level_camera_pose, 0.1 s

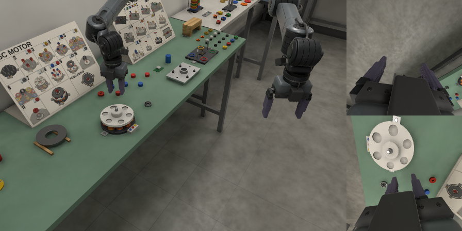R -213 680 942, 0 100 0, -98 0 20, 38. L 354 560 674, 0 100 0, -100 0 0, 94. Base. Camera 788, 2 65 76, 100 -3 0
R447670485500600500402500520038 L589640419500600500400500500094 B500500500

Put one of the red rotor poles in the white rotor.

R445672496500600500402500522038
